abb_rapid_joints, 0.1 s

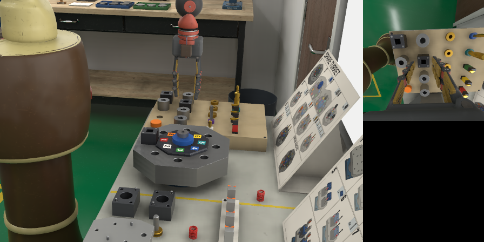R joints 13 18 43 97 0 23 100, 502 -104 67, -1 0 -100, 92 -38 -1, 50. Torso joints 388. Base. Camera 119 -1421 572, 25 88 -41, 96 -26 2
MoveAbsJ [12.6,17.6,42.7,97.1,0.1,22.6,99.7], vmax, fine, tool0;
g_MoveTo 50.4;
Set_torso [388.0];
Set_base [0.0,0.0,0.0];

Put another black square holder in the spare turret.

MoveAbsJ [12.7,17.5,42.9,97.2,0.5,22.1,99.3], vmax, fine, tool0;
